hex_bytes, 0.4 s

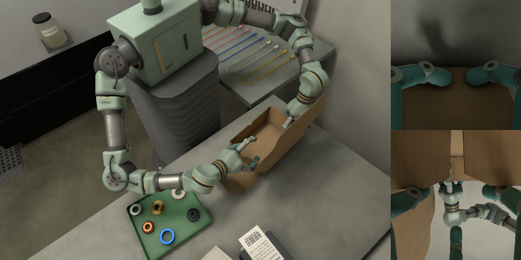R 115 763 457, 72 30 62, -44 -50 75, 73, tips 0 -45 147, 39 23 147, -38 22 146. L 303 843 590, -21 96 -19, 93 14 -34, 28, tips 0 22 130, 16 -6 128, -23 -14 135. Base. Camera 869, -9 80 59, 99 12 0

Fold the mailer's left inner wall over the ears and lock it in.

80080080080080080069480080080080080080080080080083E83281179C8AB807F2F8007B27D37AD82E7BF85A83C7B2800800800
